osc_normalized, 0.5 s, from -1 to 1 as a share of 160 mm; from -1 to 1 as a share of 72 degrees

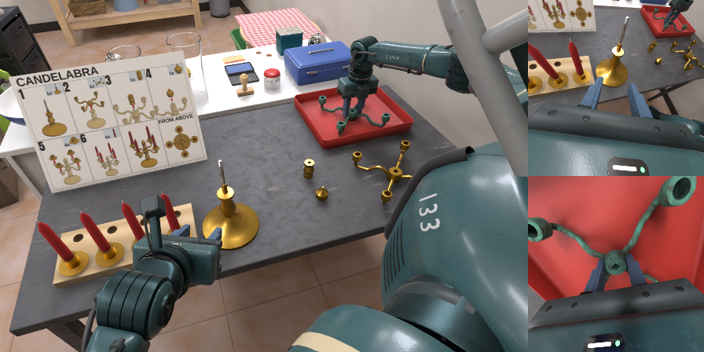R 537 -523 27, 0 0 -100, -50 -87 0, 35. L 397 151 186, 50 -65 -57, -79 -61 0, 44. Base. Camera 91 284 635, 52 -48 -71, -70 -72 -3

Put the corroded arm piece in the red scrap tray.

[0.001, -0.001, -0.006, 0.000, 0.000, 0.000, 0.00, 0.000, 0.000, 0.000, 0.000, 0.000, 0.000, 0.19, 0.000, 0.000, 0.000]
